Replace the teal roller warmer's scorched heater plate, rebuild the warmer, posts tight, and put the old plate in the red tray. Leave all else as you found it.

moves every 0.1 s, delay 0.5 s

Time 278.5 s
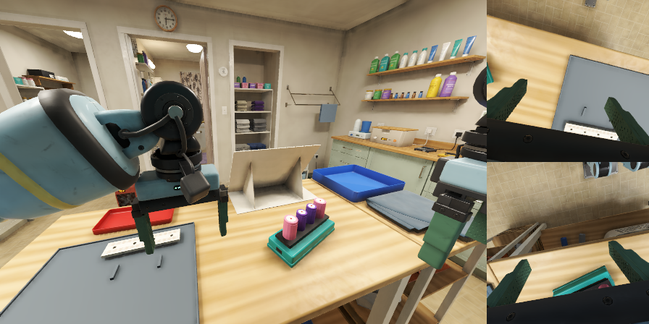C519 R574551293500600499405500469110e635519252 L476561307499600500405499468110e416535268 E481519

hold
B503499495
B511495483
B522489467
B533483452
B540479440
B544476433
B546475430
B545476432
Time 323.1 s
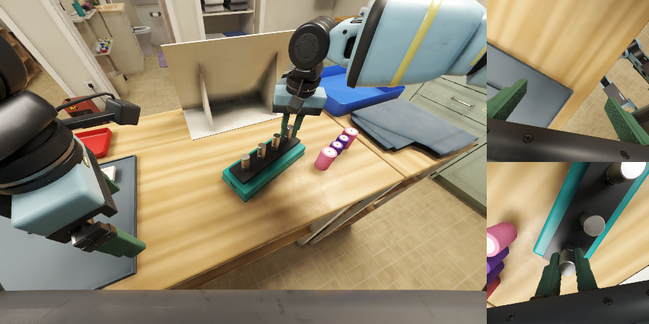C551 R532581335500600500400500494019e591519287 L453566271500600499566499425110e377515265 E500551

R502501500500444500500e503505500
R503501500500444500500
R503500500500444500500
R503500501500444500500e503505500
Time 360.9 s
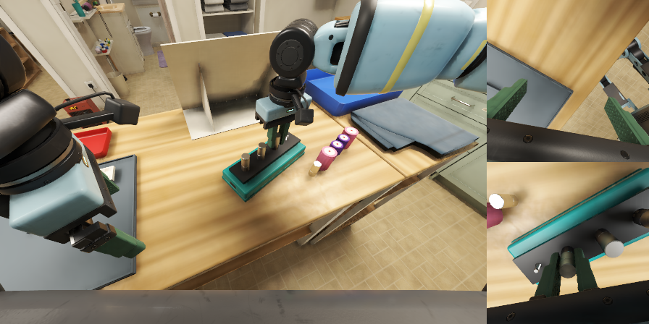C551 R522580326500600500420500441020e588519288 L453565271500600499566499425110e377515265 E500551

R500500501500443500500e500507502
R500500501500444500500
R501500500500444500500
R501500500500444500500e501506501
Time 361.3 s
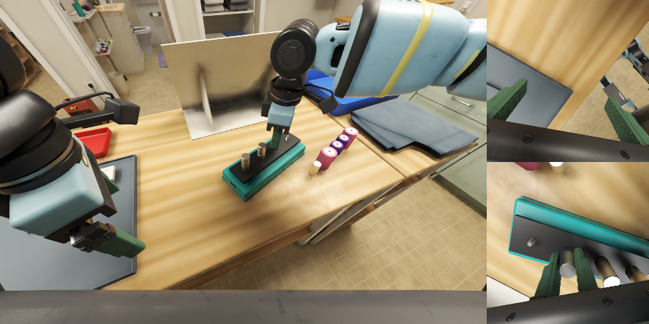C551 R523580326500600500490500401020e589522289 L453566271500600499566499425110e377515265 E500551

R500500500500444500500
R500500500500444500500e500504501
R500500500500443500500
R500500500500443500500
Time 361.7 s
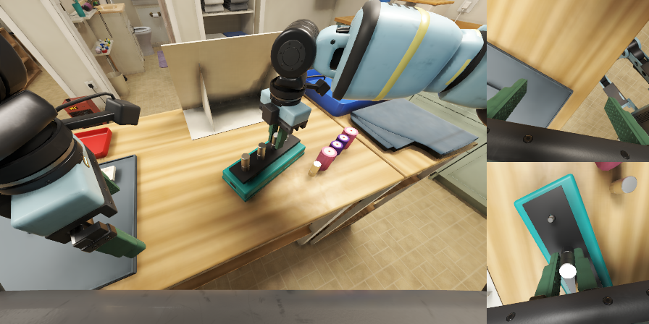C551 R522580327500600500567500426020e590526289 L453566271500600499566499425110e377515265 E500551

R500500500500448500500e499504501
R500500500500467500500
hold
R500500500500498500500
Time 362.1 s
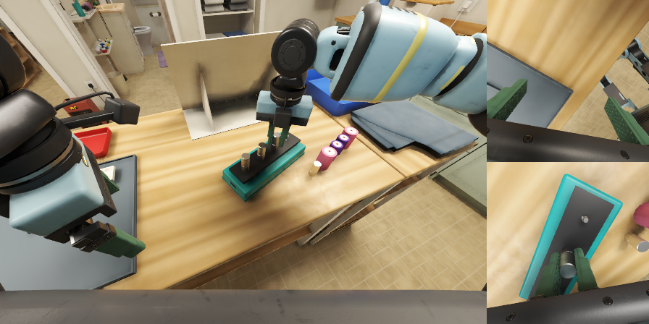C551 R522580327500600500599500489020e590528290 L453566271500600499566499425110e377515265 E500551

hold
R500500500500500500514
R500500500500500500510
hold
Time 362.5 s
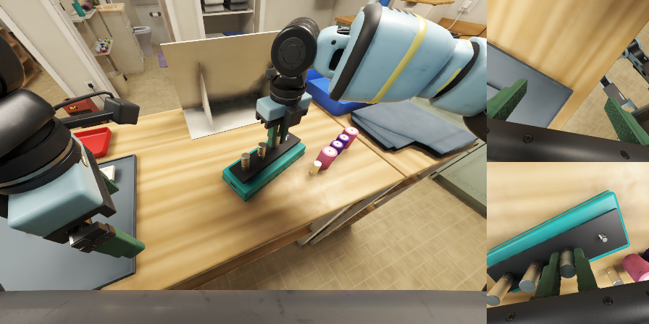C551 R522580327500600500588500548020e590529290 L453565271500600499566499425110e377515265 E500551

hold
R500500500500504500500
R500500500500523500500
R500500500500544500500e500495499
R500500500500554500500
